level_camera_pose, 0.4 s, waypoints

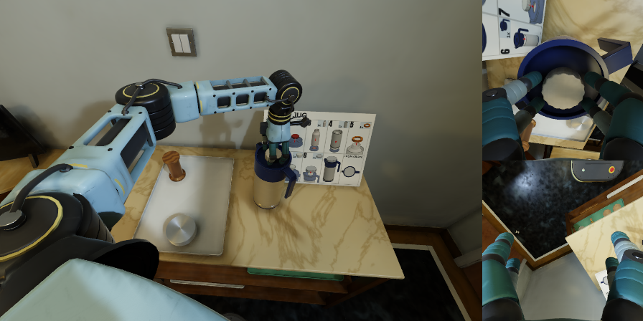R 425 320 10, 0 100 0, -83 0 56, 112, tips 19 -66 131, 19 66 131, -19 66 131, -19 -66 131. L 100 477 459, 0 100 0, 15 0 -99, 49, tips 19 33 131, 19 -32 131, -19 -32 130, -19 33 131. Base. Head 34 48. Camera 738, 0 74 67, 100 0 0
R606580252500600500417500556112t500500500i500500500m500500500r500500500 L525619365500600500515500401049t500500500i500500500m500500500r500500500 B500500500 E500500

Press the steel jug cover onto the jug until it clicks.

L525618365500600500515500401050t500501500i500498500m500498500r500502500
